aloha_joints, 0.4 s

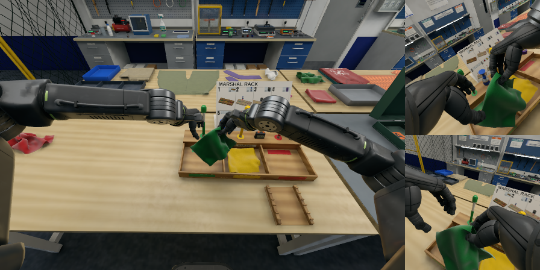R joints 69 48 -67 119 59 -63 77, 515 -64 268, -5 51 -86, 100 6 -2, 0, tips 13 35 104, 17 47 106, 3 48 105, -10 42 102, -23 44 92. L joints 108 36 -108 116 62 -50 88, 513 11 278, -1 -29 -96, -98 21 -6, 45, tips 13 -10 104, 18 -68 105, 3 -69 106, -11 -69 102, -23 -71 92. Torso joints 763. Base. Head 0 45. Camera 135 -1 636, 71 0 -71, 0 -100 0
[1.889, 0.621, -1.888, 2.020, 1.074, -0.881, 1.530, 0.56, 0.013, -0.010, 0.104, 0.018, -0.068, 0.105, 0.003, -0.069, 0.106, -0.011, -0.069, 0.102, -0.023, -0.071, 0.092, 1.207, 0.836, -1.161, 2.068, 1.021, -1.096, 1.340, 0.00, 0.013, 0.035, 0.104, 0.017, 0.047, 0.106, 0.003, 0.048, 0.105, -0.010, 0.042, 0.102, -0.023, 0.044, 0.092, 0.763, 0.000, 0.000, 0.000, -0.001, 0.786]

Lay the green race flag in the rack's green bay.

[1.786, 0.844, -1.866, 2.077, 1.013, -0.661, 1.616, 0.59, 0.013, -0.009, 0.104, 0.017, -0.069, 0.105, 0.003, -0.070, 0.105, -0.011, -0.070, 0.102, -0.023, -0.072, 0.092, 1.206, 0.835, -1.162, 2.068, 1.020, -1.096, 1.340, 0.00, 0.013, 0.044, 0.100, 0.017, 0.040, 0.103, 0.003, 0.046, 0.104, -0.010, 0.042, 0.102, -0.023, 0.044, 0.092, 0.764, 0.000, 0.000, 0.000, 0.000, 0.785]
